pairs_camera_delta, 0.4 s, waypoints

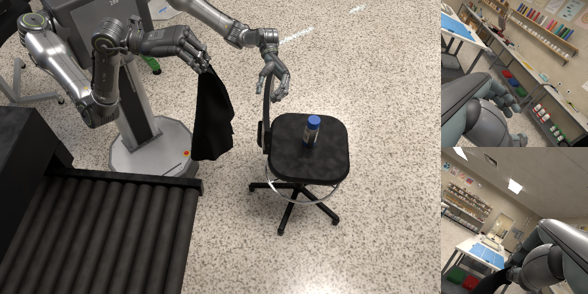R -45 -233 939, 72 43 55, 68 -30 -67, 0, tips 16 49 148, 27 61 150, 5 57 149, -15 58 145, -33 59 130. L 164 -193 1257, -48 86 -18, -85 -40 35, 37, tips 17 -29 148, 25 -83 149, 5 -83 149, -15 -84 145, -32 -86 130. Camera 2145, -7 -57 -82

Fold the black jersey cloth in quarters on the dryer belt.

R: position x=+0 y=+0 z=+0 grip=+1 thumb thumb_x=+3 thumb_y=+17 thumb_z=-6 index index_x=-3 index_y=-11 index_z=-4 middle middle_x=-1 middle_y=-3 middle_z=-1 ring ring_x=+0 ring_y=+0 ring_z=+0 little little_x=+0 little_y=+0 little_z=+0 | L: position x=+0 y=+0 z=+0 grip=+1 thumb thumb_x=+0 thumb_y=+0 thumb_z=+0 index index_x=+0 index_y=+0 index_z=+0 middle middle_x=+0 middle_y=+0 middle_z=+0 ring ring_x=+0 ring_y=+0 ring_z=+0 little little_x=+0 little_y=+0 little_z=+0
